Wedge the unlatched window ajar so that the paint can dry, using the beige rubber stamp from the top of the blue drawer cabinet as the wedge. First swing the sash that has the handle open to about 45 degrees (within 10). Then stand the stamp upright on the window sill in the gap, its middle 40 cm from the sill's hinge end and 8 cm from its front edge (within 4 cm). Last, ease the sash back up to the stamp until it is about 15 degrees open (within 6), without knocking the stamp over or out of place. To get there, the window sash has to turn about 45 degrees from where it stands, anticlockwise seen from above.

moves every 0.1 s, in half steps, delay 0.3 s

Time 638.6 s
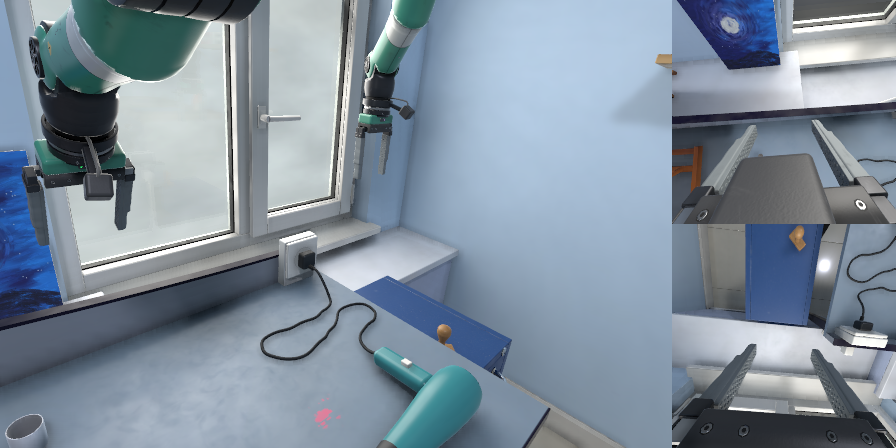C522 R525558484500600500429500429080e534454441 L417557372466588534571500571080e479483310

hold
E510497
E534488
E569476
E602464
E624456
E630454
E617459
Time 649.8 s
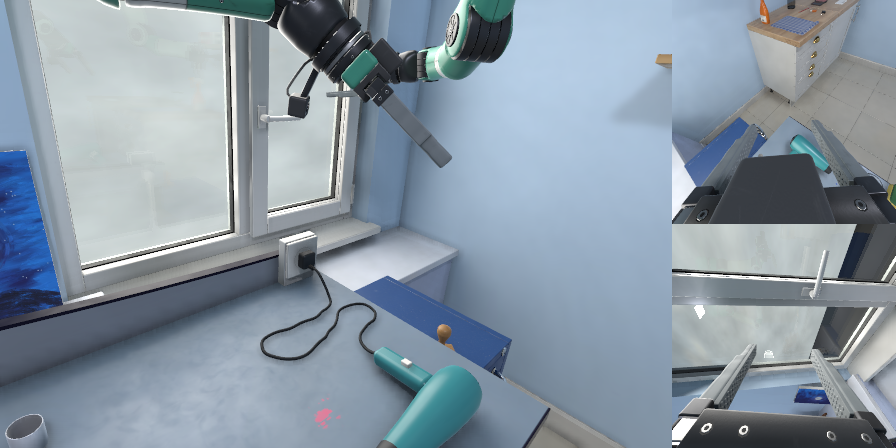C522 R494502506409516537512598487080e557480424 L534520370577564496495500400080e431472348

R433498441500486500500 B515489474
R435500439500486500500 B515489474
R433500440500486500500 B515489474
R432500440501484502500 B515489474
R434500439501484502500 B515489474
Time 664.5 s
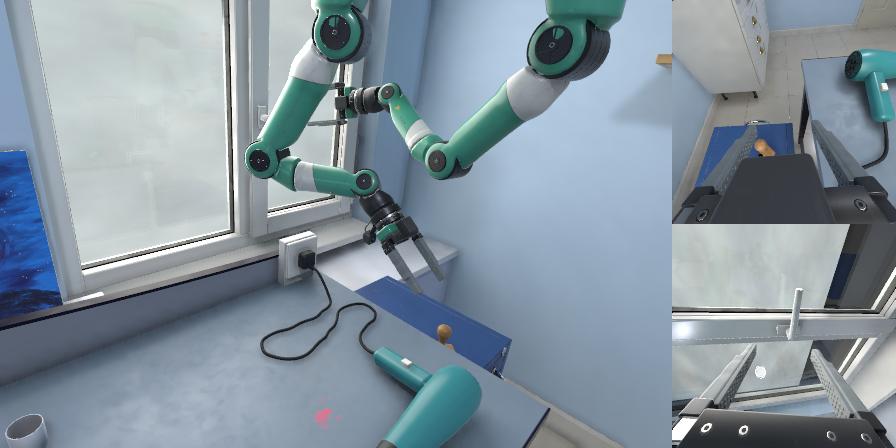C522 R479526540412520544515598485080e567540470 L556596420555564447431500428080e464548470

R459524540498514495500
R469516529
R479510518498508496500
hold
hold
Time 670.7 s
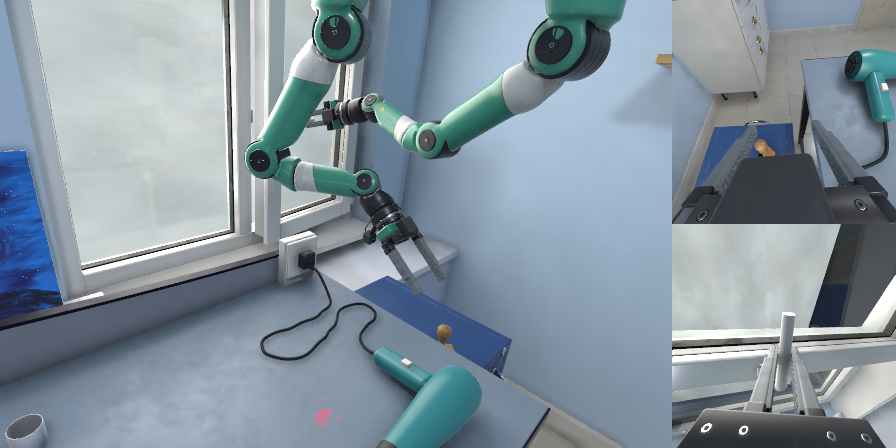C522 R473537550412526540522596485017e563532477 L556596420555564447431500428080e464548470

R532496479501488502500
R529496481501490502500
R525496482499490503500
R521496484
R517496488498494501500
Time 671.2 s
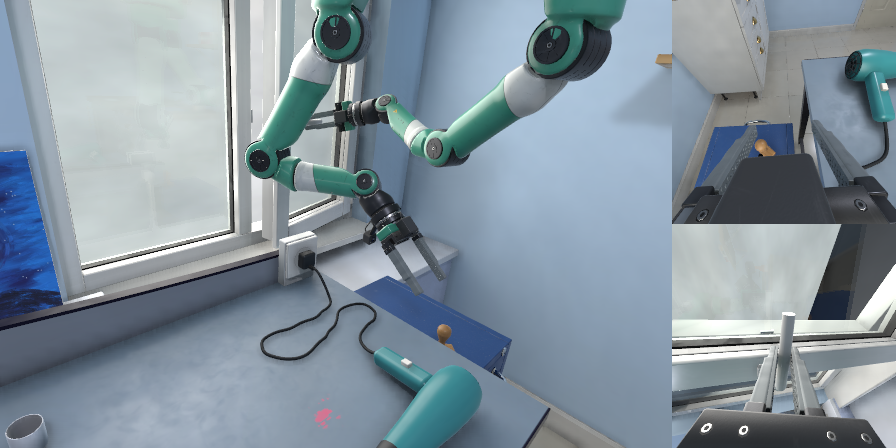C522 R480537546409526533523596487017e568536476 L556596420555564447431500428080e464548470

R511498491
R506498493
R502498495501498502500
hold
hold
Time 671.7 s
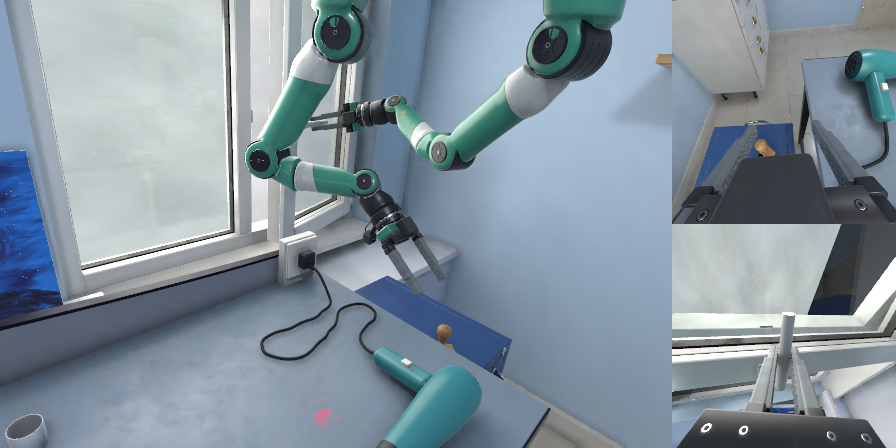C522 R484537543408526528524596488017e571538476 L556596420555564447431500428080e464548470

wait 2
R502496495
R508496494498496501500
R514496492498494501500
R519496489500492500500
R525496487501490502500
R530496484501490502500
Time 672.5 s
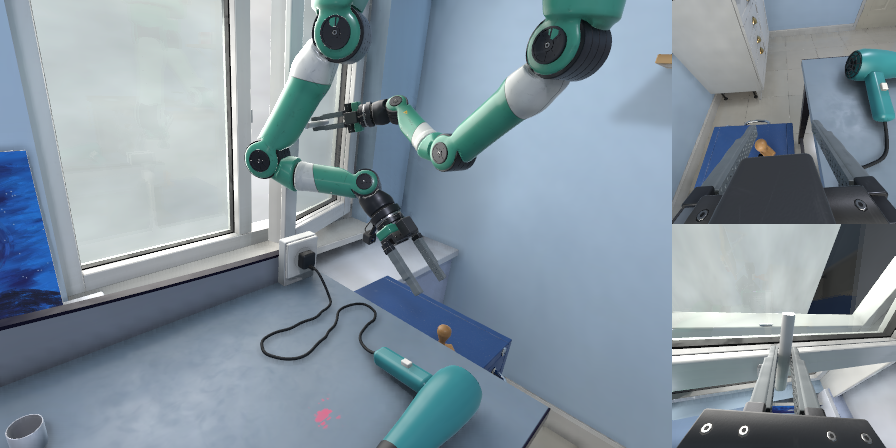C522 R485537543407526527524596488017e572538476 L556596420555564447431500428080e464548470

R538496481499488503500
R543498479498486501500
R548498479498484501500
R548498479498484501500
R550496480498484501500
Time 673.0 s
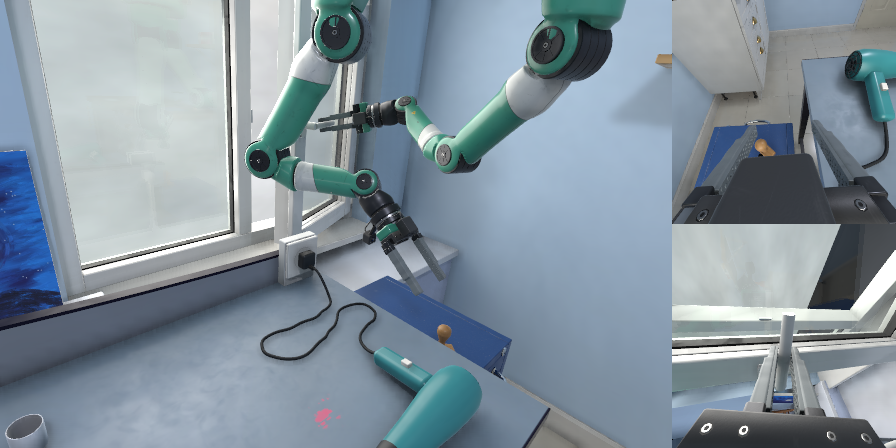C522 R491537541406526521524596490017e575539476 L556596420555564447431500428080e464548470

R550496480498484501500
R550496480498484501500
R551498482499484503500
R551498482499484503500
R549498483499484503500
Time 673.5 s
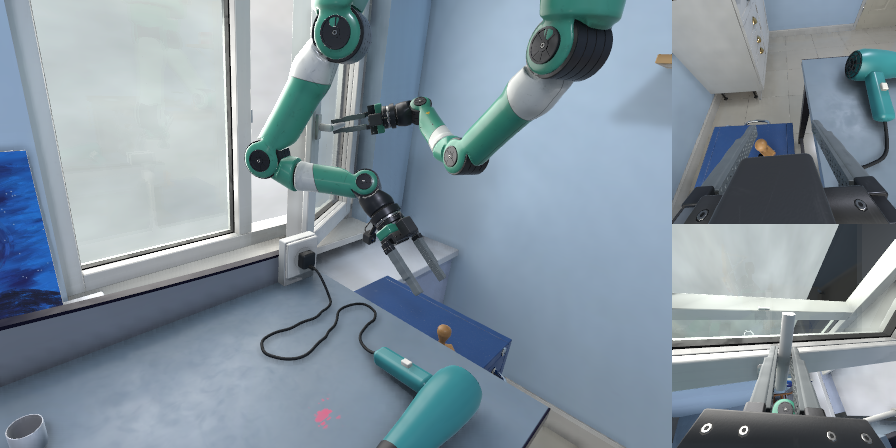C522 R501537538404526511525596492017e580540477 L556596420555564447431500428080e464548470

R550498485498484501500
R550498485498484501500
R553498486498482501500
R553496486498482501500
R555496487498482501500
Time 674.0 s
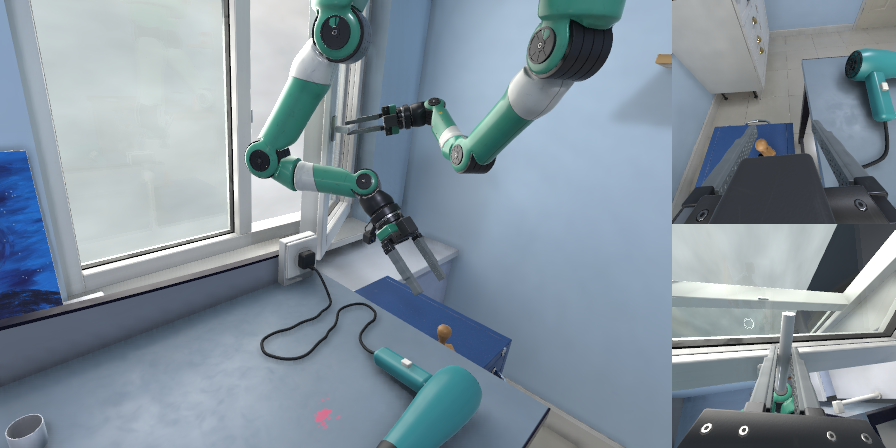C522 R510537536403526501526596495017e585539480 L556596420555564447431500428080e464548470

R553496487498484501500
R550496489498484501500
R546496491498486501500
R540496491498488501500
R534496492498490501500
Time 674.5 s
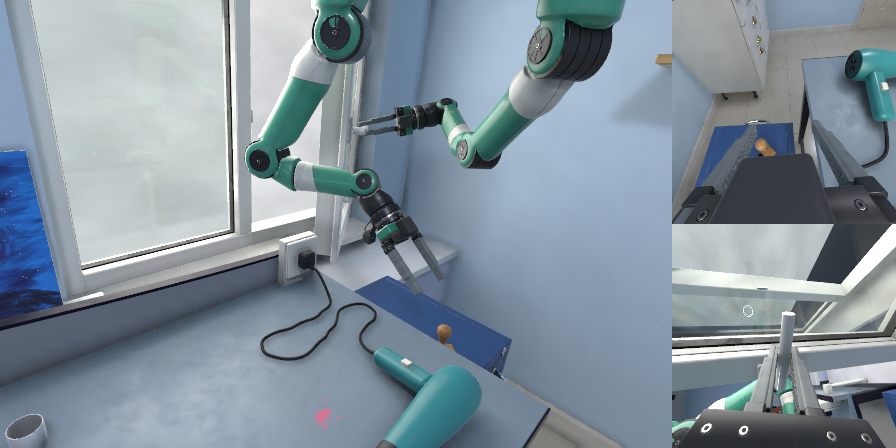C522 R521537535404526491526596497017e590537483 L556596420555564447431500428080e464548470

R526496491499492503500
R520496491499492503500
hold
hold
hold
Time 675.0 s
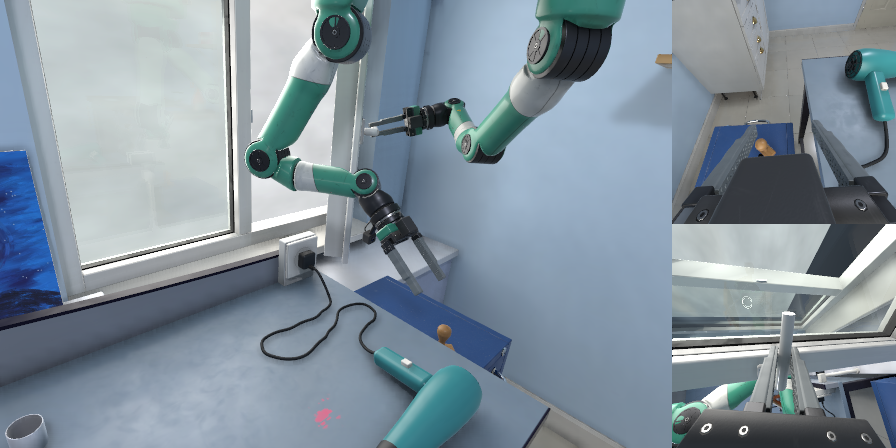C522 R527537535405526485527596499017e593534486 L556596420555564447431500428080e464548470

hold
L503506501
L505512507
L508522514501498502500
L511530521
L517542528503496503500
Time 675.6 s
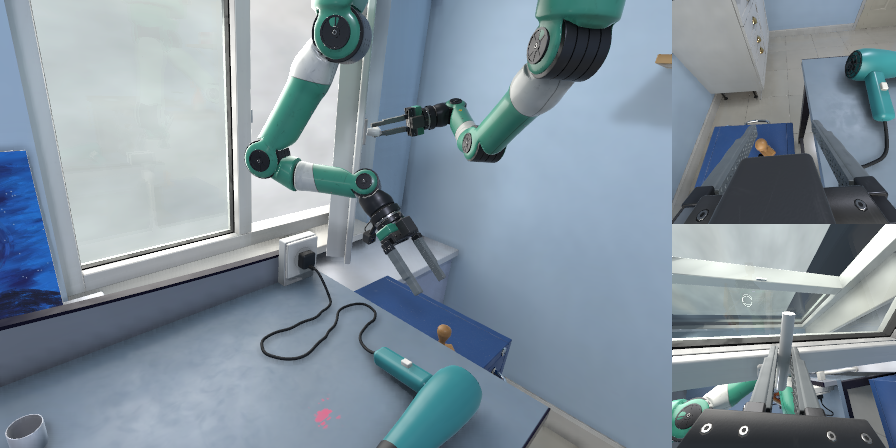C522 R528537535405526484527596500017e593533487 L556597420555564447431500428080e464548470

L520552535504496505500
L523562538505494507500
L528566538505494507500
L529570537505492507500
L532572534507492506500
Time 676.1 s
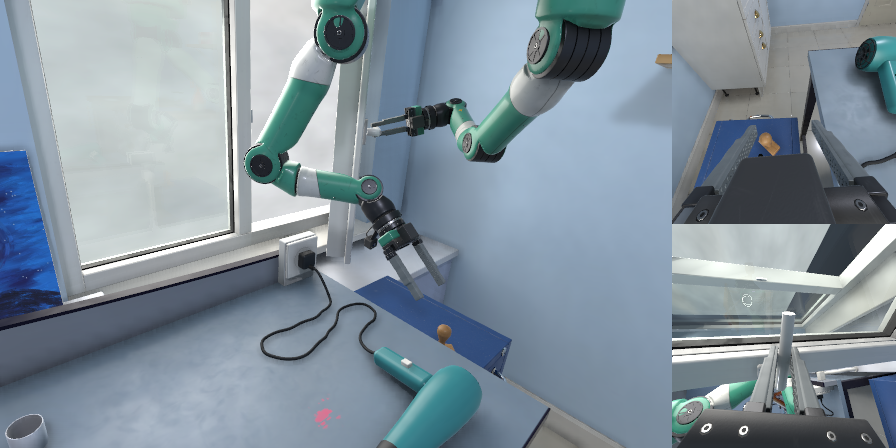C522 R528537535405526484527596500017e593533487 L558603425555566449432500427080e465549462

L531572526508492508500
L534570518508492508500
L532562508508492508500
L529552501508492508500
L522540495
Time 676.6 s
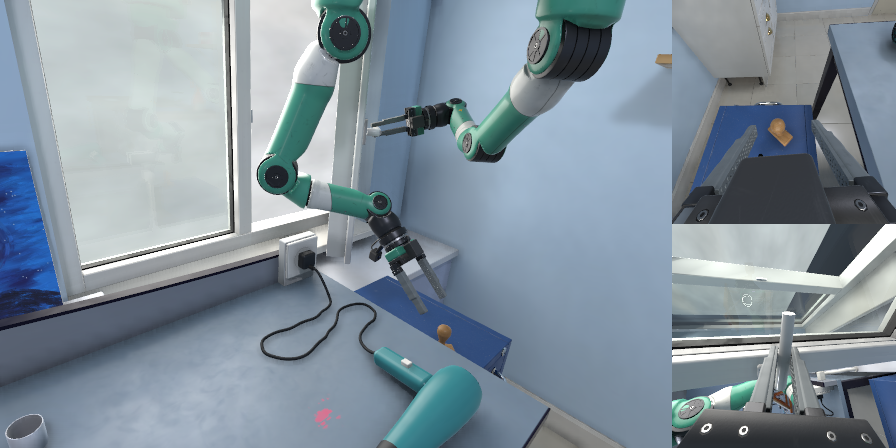C522 R528537535405526484527596500017e593533487 L564616432555569453435500424080e473553457

L516530493504494505500
L510518493
hold
hold
hold
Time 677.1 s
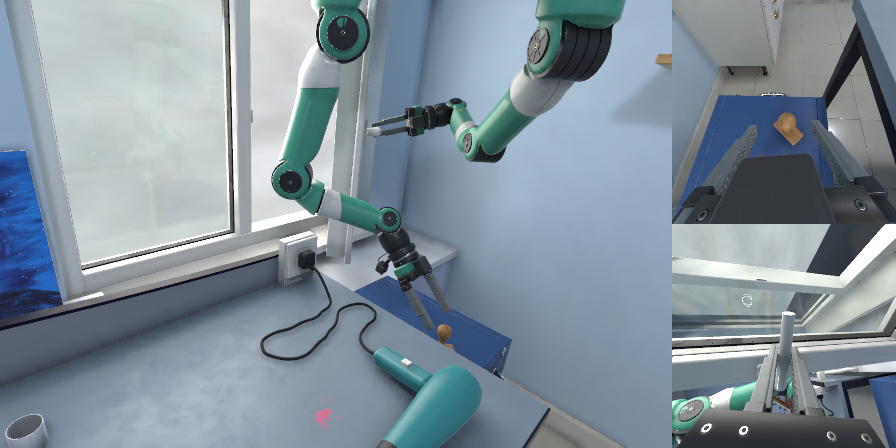C522 R528537535405526484527596500017e593533487 L569626433554574459439500421080e480556459

hold
hold
hold
L500500496
hold
hold
L500500496
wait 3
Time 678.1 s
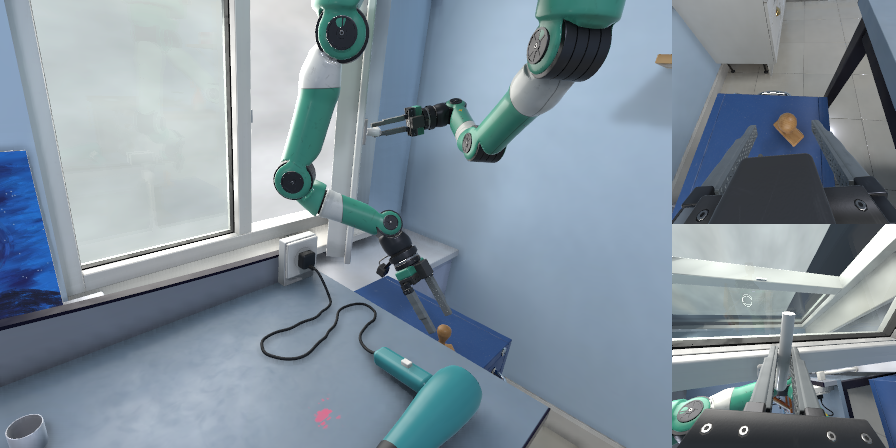C522 R528537535405526484527596500017e593533487 L570627432554574460440500420080e481556460

L505508491500500500496
L511516484
L515526478500500500495
L517532475500500500495
L518530477
L516528478500500500495
L514522483
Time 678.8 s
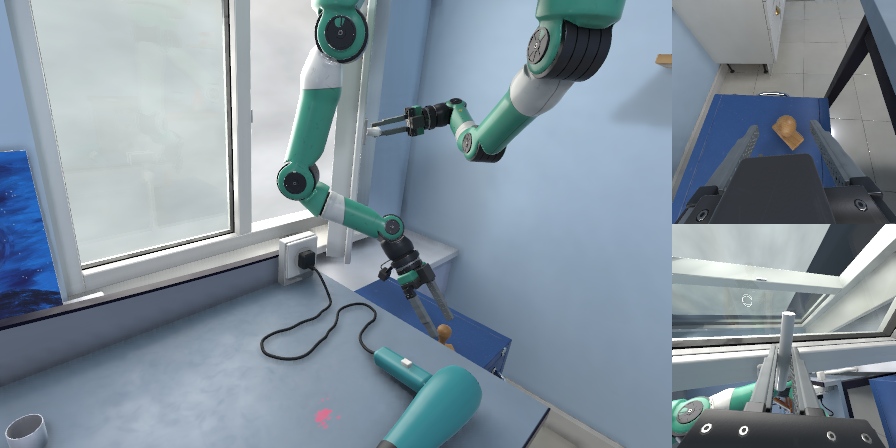C522 R528537535405526484527596500017e593533487 L571629430554574460440500420071e483556461

L511516486500500500495
L509510490
L506504493500500500495
hold
L501500497498500501495
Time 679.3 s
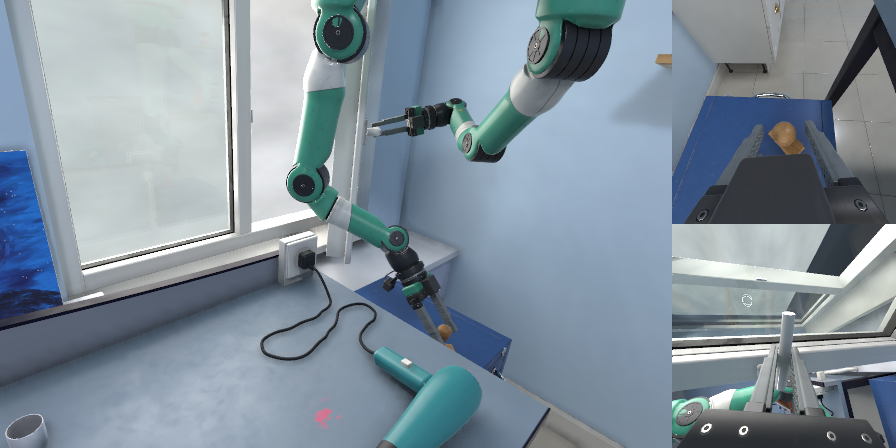C522 R528537535405526484527596500017e593533487 L574634427554574460440500420061e489557461

hold
L499500498500500500495
hold
L500500496500500500495
hold
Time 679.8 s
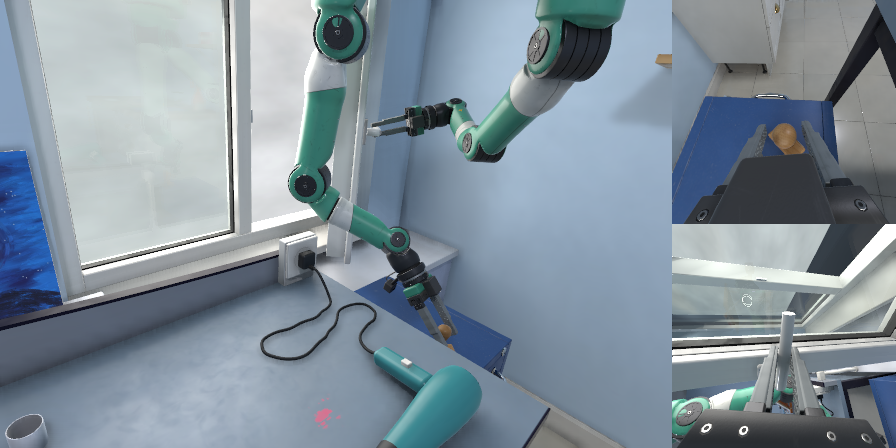C522 R528537535405526484527596500017e593533487 L574635427553574459440500420046e490558461

L500500496500500500495
hold
L501500497500500500495
hold
L501500497500500500495
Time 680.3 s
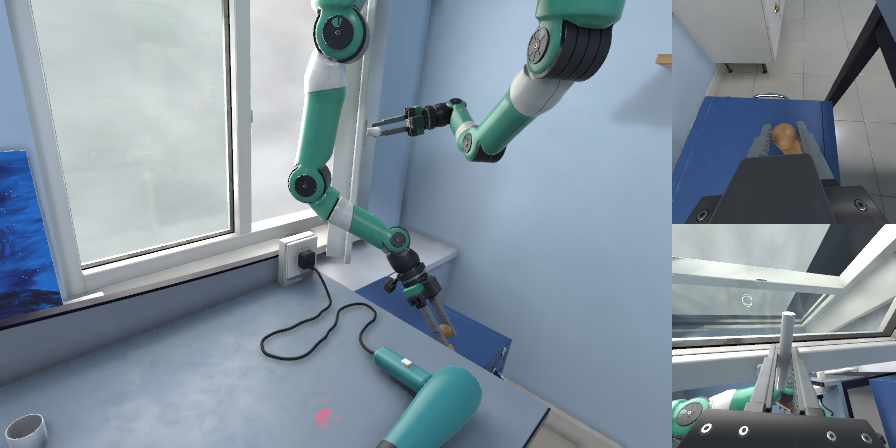C522 R528537535405526484527596500017e593533487 L574635427553574460440500420036e490558461

hold
hold
hold
L499490498498500501495
L497480503498498501500
L496466517498492501500
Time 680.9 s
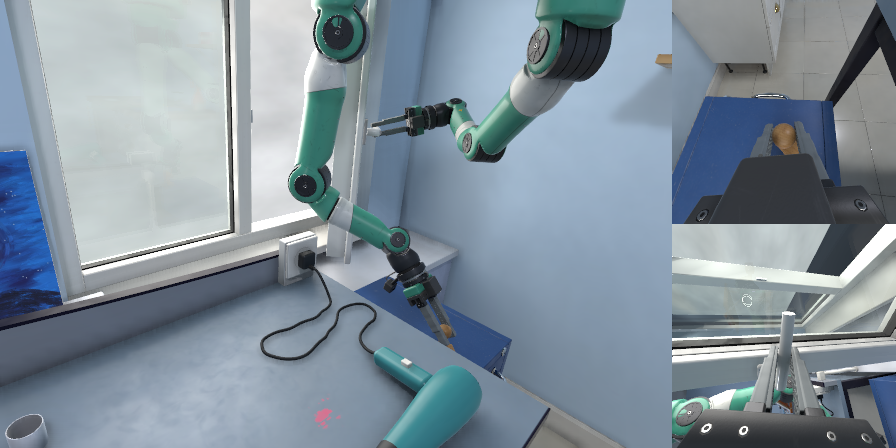C522 R528537535405526484527596500017e593533487 L574635427554574460440500420030e490558461

L496456530500486500500
L495446548499478498500
L492440562499470498500
L487438575499464498500
L482436584499460498500
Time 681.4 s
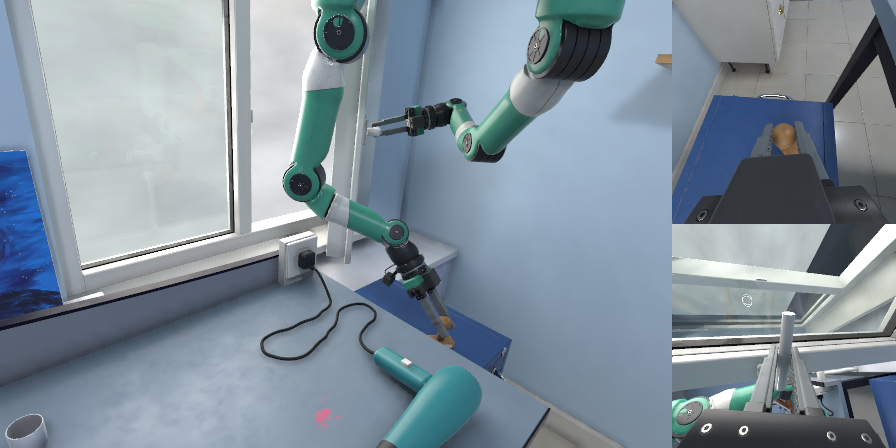C522 R528537535405526484527596500017e593534487 L574630430555574462443500418030e487557461

L475438587499456498500
L469438588499456498500
L463438586498454496500
R500496491 L460436583500454496500
L456434578500454496500
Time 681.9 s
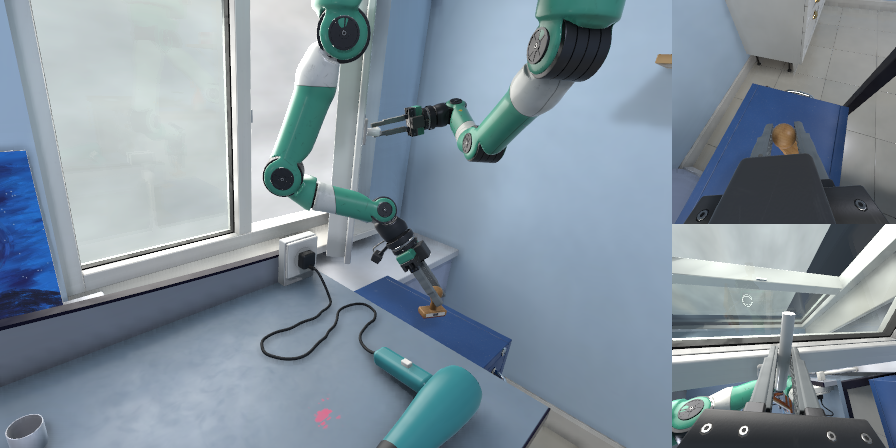C522 R528537535405526484527596500017e593534487 L571618445563574475464499407030e475554458

L452434576503454497500
L451438572503454497500
L450444570502454499500
L448454566500454500500
L449464562498454501500
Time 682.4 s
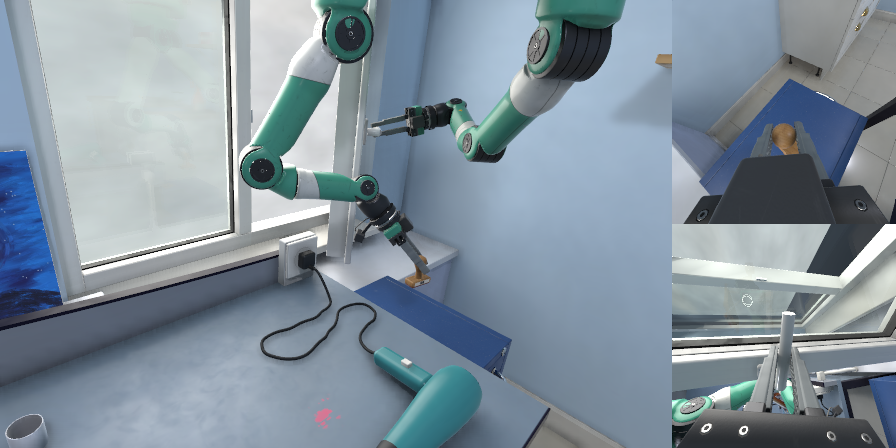C522 R529537535405526484527596500017e593534487 L563606461569572495493500400030e464548449

L449476557498456501500
L452482554496456502500
L452488550496456502500
L452492545495456502500
L450496541495456502500
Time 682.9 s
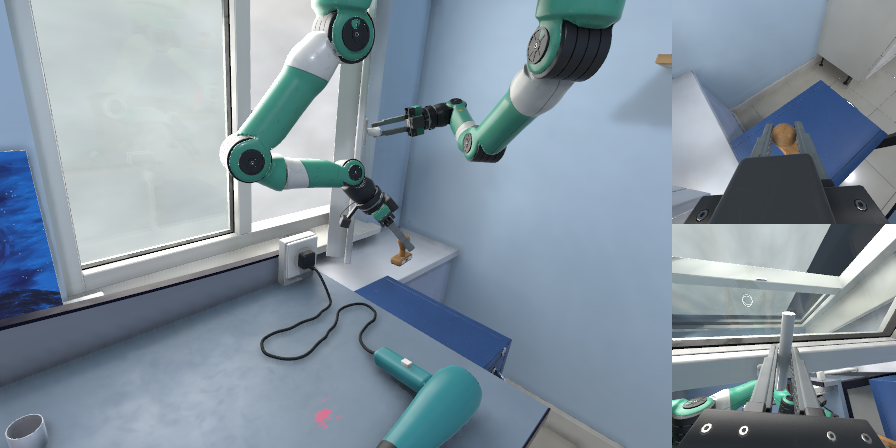C522 R529537535405526484527596500017e593533487 L553598473567573514522499402030e459541436

L447498539493454503500
L448502536493454503500e531484441
L447502534493456503500e540484437
L447502530492456501500e548484435
L448502525492456501500e553484437
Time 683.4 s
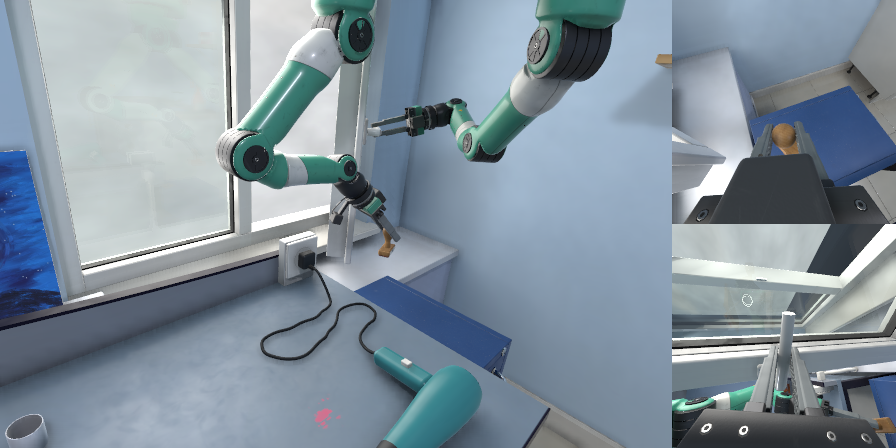C522 R529537535405526484527596500017e593533487 L544596482560574530549496413030e461537425

L446502521492456501500e553484442
L447504519492456501500e559486446
L447504519492456501500
L447506514491454500500e515488478
L447504514491454500500e453490518
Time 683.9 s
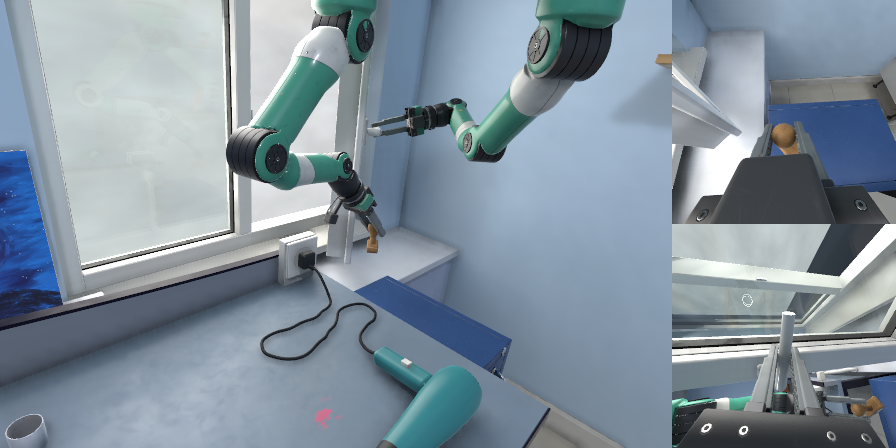C522 R529537535405526484526596500017e593533487 L534597487549577542572492431030e469534414

L447502514493456499500e441490526
L447502513495456498500e469490509
L448502510495456498500e517490479
L450504506495456498500e561490456
L451504504495456498500e596492445
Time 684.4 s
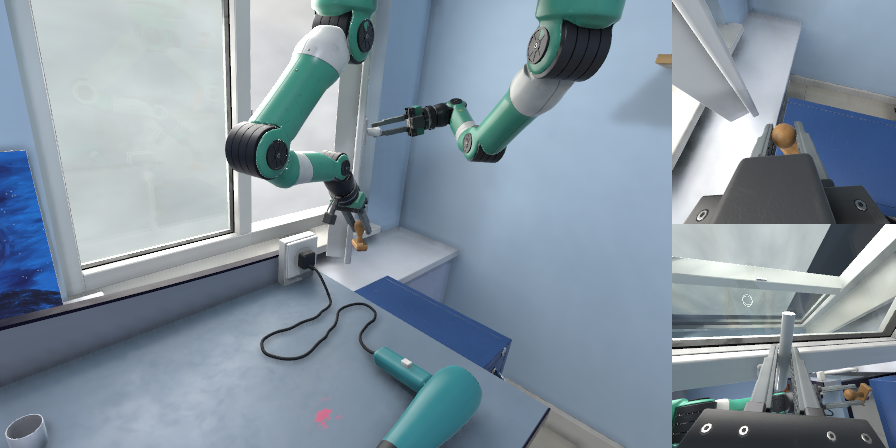C522 R529537535405526484526596500017e593533487 L524598491535579549588489455030e470532411

L452504501495456498500e617492444
L454504499495456498500e621492451
L454504499495456498500e609494465
L454504499497454497500
L452504499497454497500
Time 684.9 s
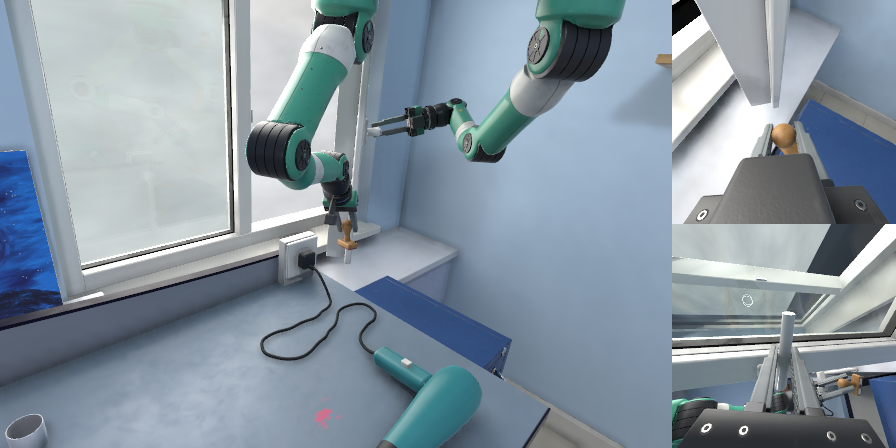C522 R529537535405526484526596500017e593534487 L515598492522581555597486482030e480530404

L454504499497454497500
L452502499497456497500e569500498
L452502499499456498500e564500502
L449502503499456498500e555504506
L448504505502456499500e551508512
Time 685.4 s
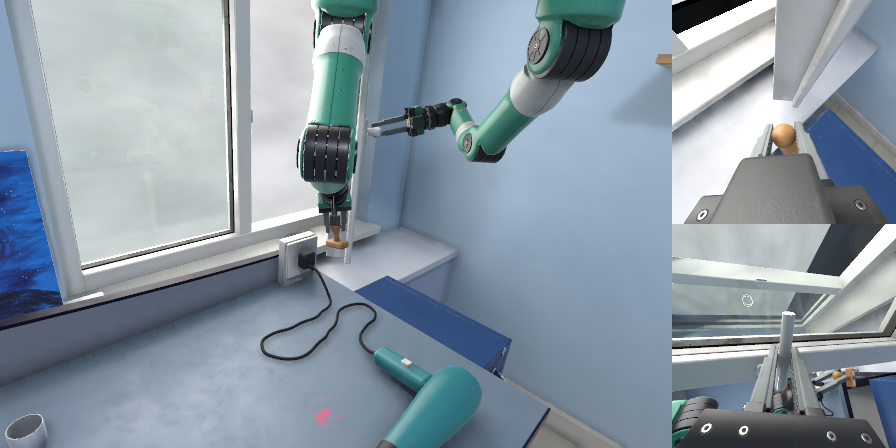C522 R529537535405526484526596500017e593534487 L506599492507582557598484512030e499529399

L443502510503454501500e542514516
L441502511503456501500e561516524
L450504506501464502500e616516545
L462502508503474501500e673516581
L469498514506484504500e670514594
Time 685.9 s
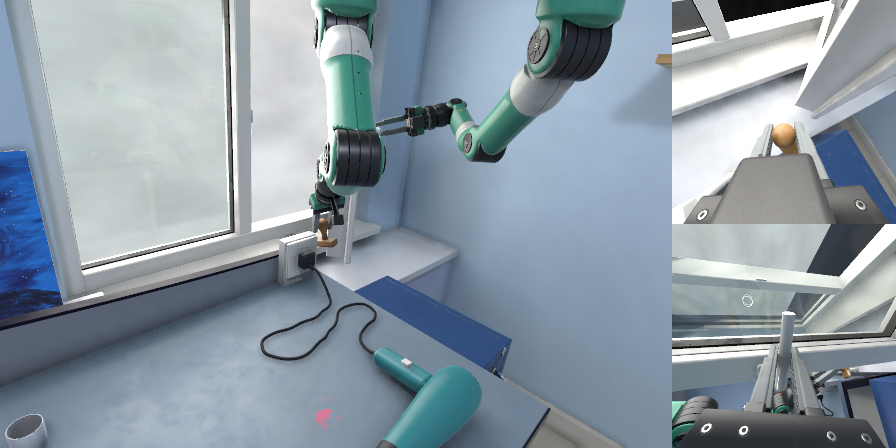C522 R529537535405526484526596500017e593533487 L496600494491582557590482539030e510530400

L472494517506488504500e608514573
L470492517506490504500e536512537
L472494515506490504500e485512506
L474496511504490505500e462512488
L467494523507490506500e458520494
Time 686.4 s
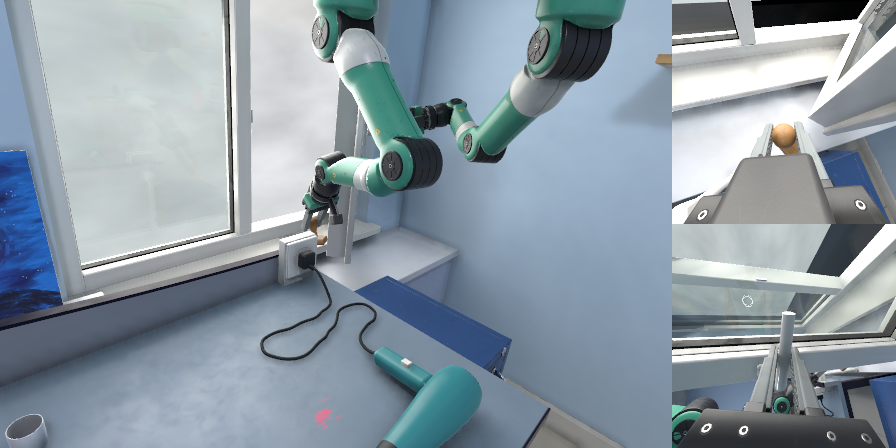C522 R528537535405526484526596500017e593534487 L489600496481580557583483553030e534533412

L447490543509490511500e462534517
L431486567512492517500
L422484582513496520500
L425486592513504520500
L430490599511510521500
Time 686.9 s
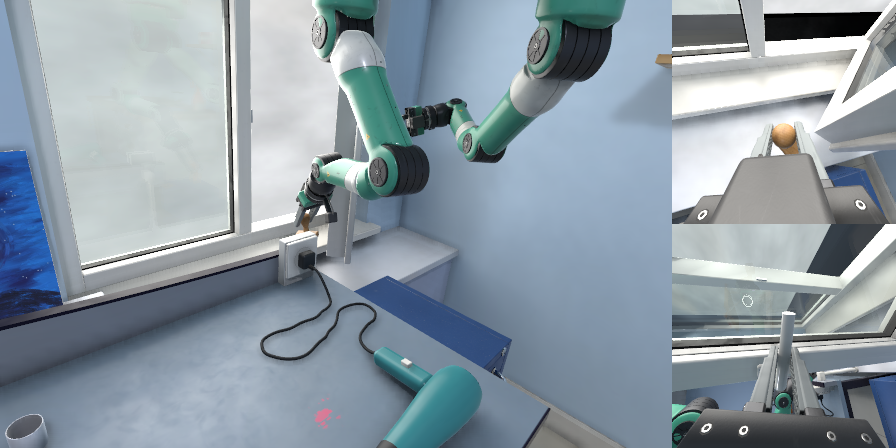C522 R529537535405526484526596500017e593534487 L482598502474576559580483557030e530537413

L438496604510516522500
L450504609505522522500
L460514614503528521500
L470522616499530518500
L479532616498534514500
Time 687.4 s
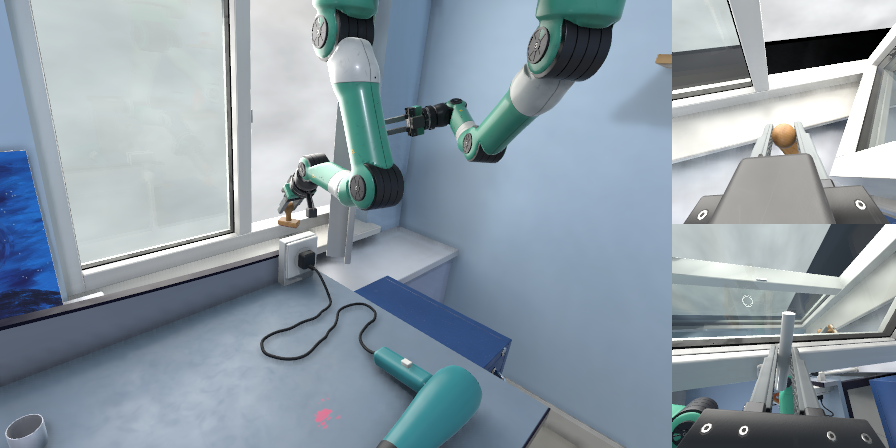C522 R529537535405526484527596500017e593534487 L469597520467567566585491552030e523548426

L490542611494534511500
L499552607492536508500
L509560601489538505500
L514568592487538501500
L521574583487538499500
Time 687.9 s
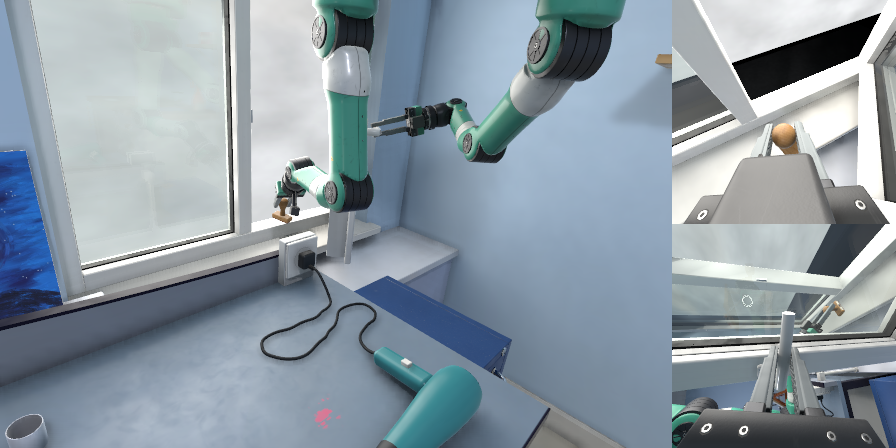C522 R528537535405526484527596500017e593534487 L464602542474565572594500534030e511556443

L525574568485534496500
L528568553485530496500
L525558537487524495500
L522548525489518494500
L517536514491512495500
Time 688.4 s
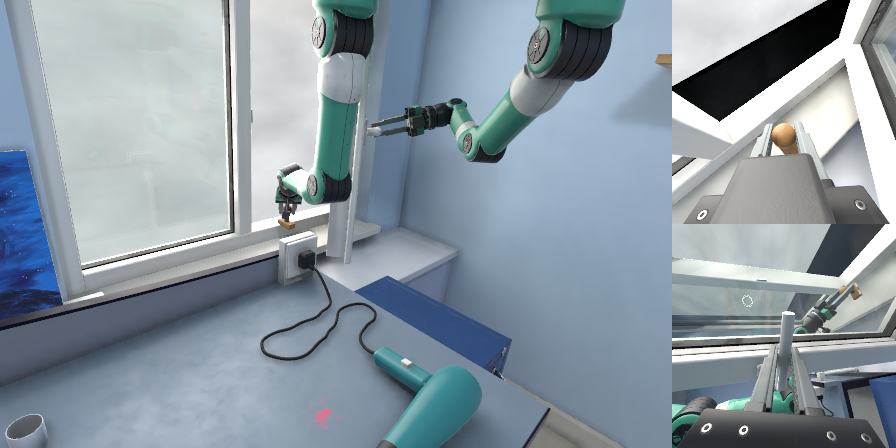C522 R528537535405526484527596500017e593534487 L467615560490570571599503511030e501558461

hold
L506512499497504499500
hold
hold
hold
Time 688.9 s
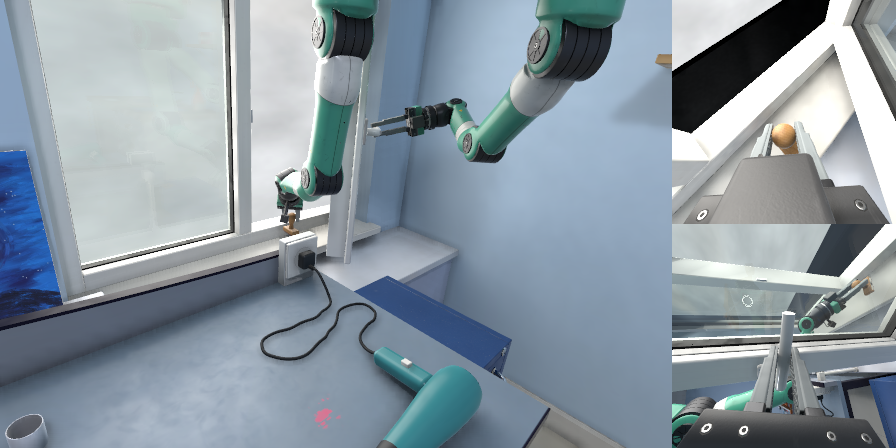C522 R528537535405526484527596500017e593534487 L470623564499574567600500501030e496557471

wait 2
L498502501
L497502503
L495506509
L495508513
L493512518500502500500
L492516521
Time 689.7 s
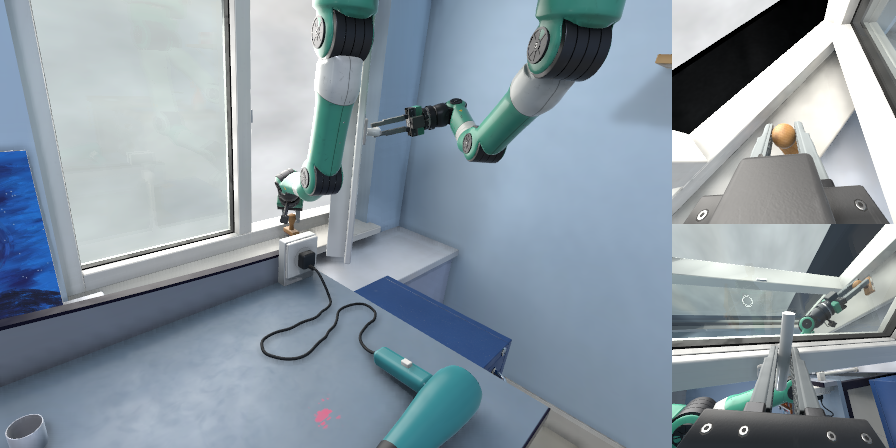C522 R528537535405526484527596500017e593534487 L470623565500575567600500500030e496557471

L492522521
L494526520
L495528518500502500500
L497530512
L497528508
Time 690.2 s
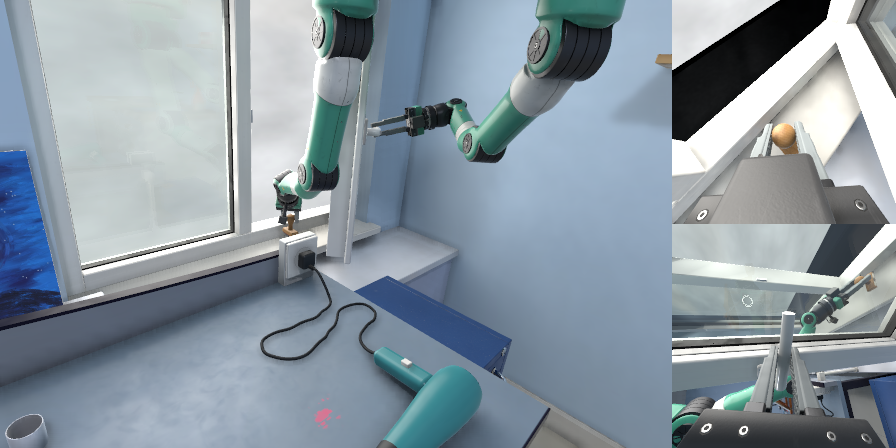C522 R528537535405526484527596500017e593534487 L469626568500574567600500499030e493556476

L499526503
L499522498
L498516496
hold
L498506496
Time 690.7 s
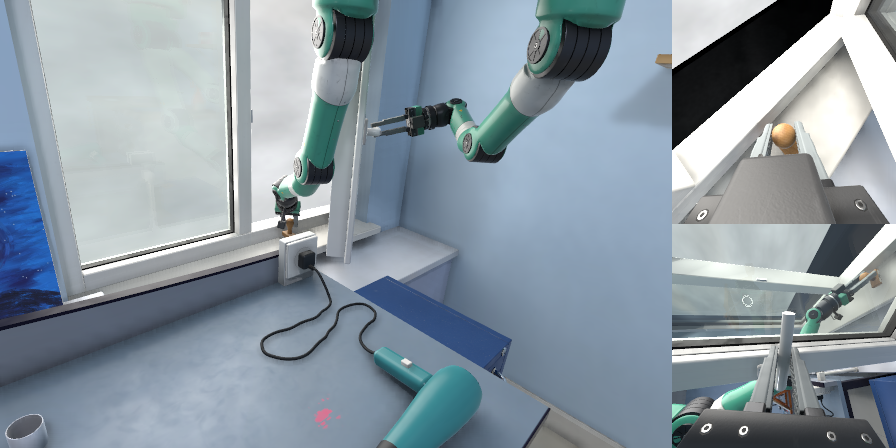C522 R528537535405526484527596500017e593534487 L468631571501574567600500498030e490554482

hold
L501502497
hold
hold
hold
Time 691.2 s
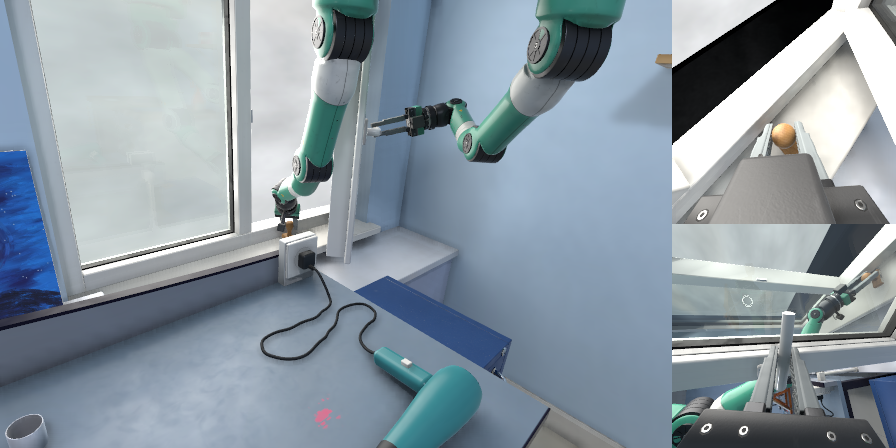C522 R528537535405526484527596500017e593534487 L468633571501574567600500498030e490553484

L501504497
L499508498
L499510498
L499510498
L499508498
L501506497
hold
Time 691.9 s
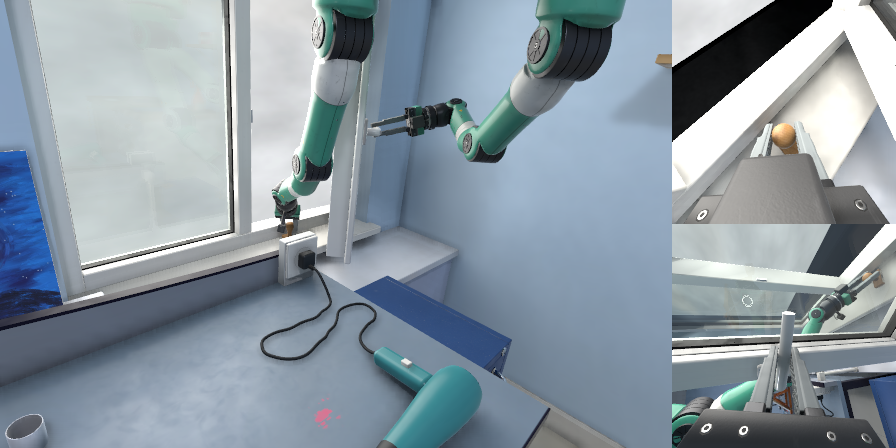C522 R528537535405526484527596500017e593534487 L468634571501574567600500498030e489553484

hold
hold
L501504497499500498530
hold
hold
hold
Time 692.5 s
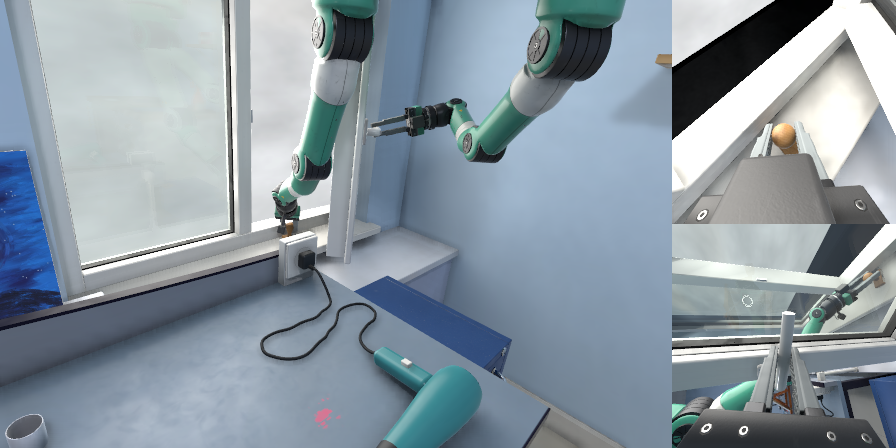C522 R528537535405526484527596500017e593534487 L468635572501574567600500498030e489553485

hold
hold
L500496496500500500520
L500490489
L501482482
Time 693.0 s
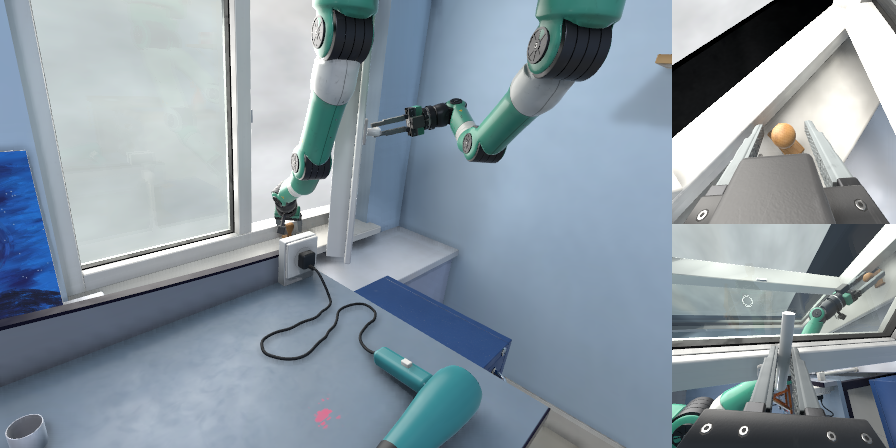C522 R528537535405526484527596500017e593534487 L468635572502575567600500498060e488552486

L499474472
L497466464
L495458454
L491452445501502502500
L488450438501504506500
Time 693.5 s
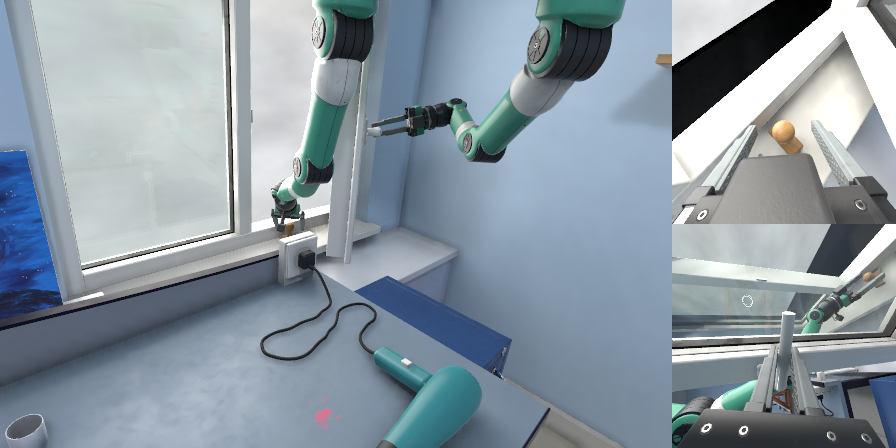C522 R529537535405526484526596500017e593534487 L468632569502575567600499498080e490554482

L483454437500508515500
L480464445502514523500
L480476454500518530500
L481482462500522535500
L481488467501522537500
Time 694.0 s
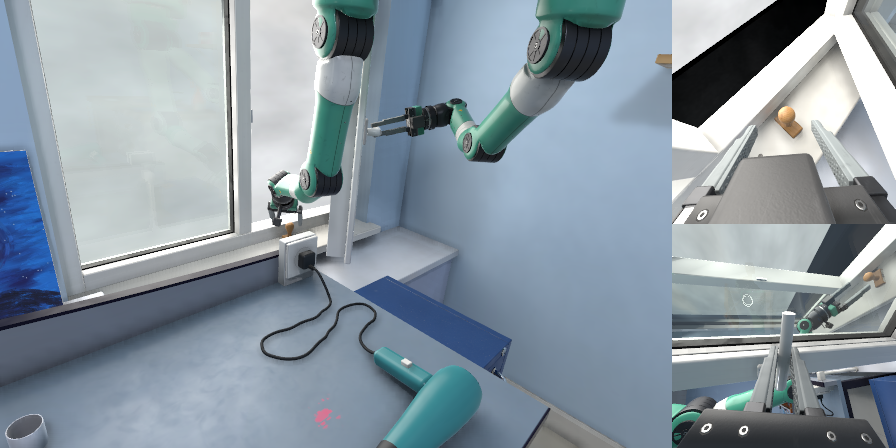C522 R529537535405526484526596500017e593533487 L466623559500574567600504496080e495558469

L479488468502524539500
L477490468502524539500
L477492468500524539500
L475494467500522539500
L475494467500522539500
